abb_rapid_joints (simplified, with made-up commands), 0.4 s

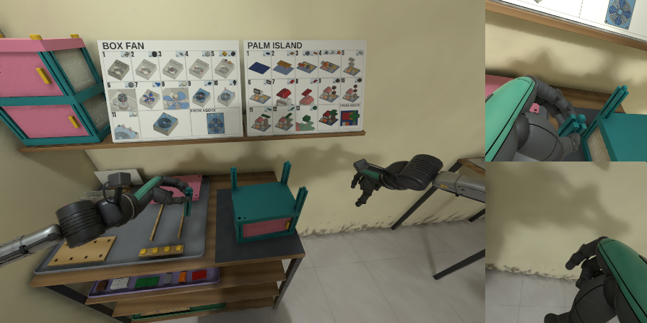R joints 88 94 -102 115 -128 49 -119, 439 -436 992, 3 6 -100, 92 -39 0, 44, tips 15 6 125, 15 87 125, 6 43 75, -10 40 66, -21 39 60. L joints 32 76 -52 133 27 -28 110, 436 117 1057, 19 -78 -60, -98 -22 -3, 15, tips 16 -30 124, 24 -60 126, 6 -61 125, -10 -43 56, -22 -41 51. Torso joints 355. Base. Head -6 36. Camera 101 -9 1425, 79 -9 -61, -11 -99 0
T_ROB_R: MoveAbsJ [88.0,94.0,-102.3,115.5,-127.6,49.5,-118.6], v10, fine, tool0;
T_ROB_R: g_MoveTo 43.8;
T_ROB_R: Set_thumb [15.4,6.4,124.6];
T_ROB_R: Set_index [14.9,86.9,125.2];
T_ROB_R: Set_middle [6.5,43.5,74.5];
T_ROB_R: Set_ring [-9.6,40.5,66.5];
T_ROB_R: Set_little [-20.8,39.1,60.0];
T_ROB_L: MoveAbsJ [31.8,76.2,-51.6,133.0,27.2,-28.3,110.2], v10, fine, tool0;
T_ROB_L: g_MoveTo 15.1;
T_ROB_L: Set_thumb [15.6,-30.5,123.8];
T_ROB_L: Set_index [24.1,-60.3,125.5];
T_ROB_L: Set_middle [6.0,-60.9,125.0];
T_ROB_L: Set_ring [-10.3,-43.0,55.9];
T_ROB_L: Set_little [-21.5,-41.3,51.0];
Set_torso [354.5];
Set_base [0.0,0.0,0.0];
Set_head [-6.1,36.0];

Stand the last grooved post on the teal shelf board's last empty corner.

T_ROB_R: g_MoveTo 44.2;
T_ROB_R: Set_thumb [15.3,6.4,124.6];
T_ROB_R: Set_index [14.8,87.5,125.3];
T_ROB_R: Set_middle [6.5,43.5,74.6];
T_ROB_R: Set_ring [-9.7,40.6,66.5];
T_ROB_R: Set_little [-20.7,39.1,60.0];
T_ROB_L: MoveAbsJ [28.5,65.9,-50.9,133.3,19.8,-29.1,113.6], v200, fine, tool0;
T_ROB_L: g_MoveTo 0.6;
T_ROB_L: Set_thumb [15.6,-37.5,122.8];
T_ROB_L: Set_index [23.2,-55.5,124.1];
T_ROB_L: Set_middle [6.0,-57.3,123.5];
T_ROB_L: Set_ring [-10.5,-43.3,55.4];
T_ROB_L: Set_little [-20.9,-40.9,51.4];
